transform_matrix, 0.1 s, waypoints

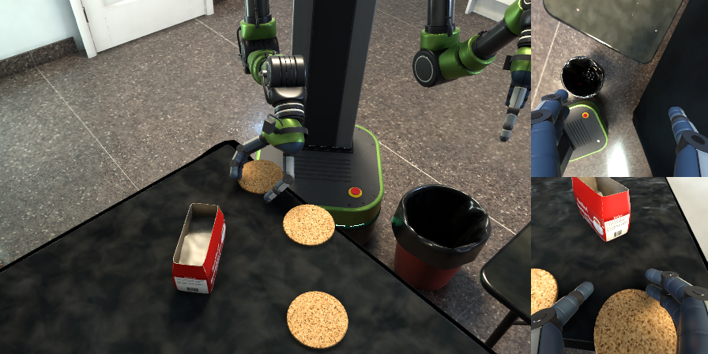R 631 -157 30, 60 -48 -64, -54 -83 11, 68, tips 0 -43 145, 12 42 146, -12 42 146. L 454 368 102, 13 5 -99, 91 -41 10, 126, tips 0 75 145, 12 -74 147, -12 -74 147. Camera 1260 -64 704, -69 -8 -72, -10 99 0
right matrix: 0.584 -0.544 0.603 0.631 -0.281 -0.832 -0.479 -0.157 0.762 0.110 -0.638 0.030; gripper: 0.068; thumb: 0.000 -0.043 0.145; index: 0.012 0.042 0.146; middle: -0.012 0.042 0.146
left matrix: 0.403 0.906 0.130 0.454 0.909 -0.412 0.053 0.368 0.102 0.097 -0.990 0.102; gripper: 0.126; thumb: 0.000 0.075 0.145; index: 0.012 -0.074 0.147; middle: -0.012 -0.074 0.147

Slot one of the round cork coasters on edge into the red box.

right matrix: 0.591 -0.528 0.610 0.673 -0.270 -0.842 -0.468 -0.117 0.761 0.112 -0.640 0.039; thumb: 0.000 -0.043 0.146; index: 0.012 0.042 0.147; middle: -0.012 0.042 0.147
left matrix: 0.403 0.906 0.130 0.454 0.910 -0.412 0.053 0.368 0.101 0.097 -0.990 0.102
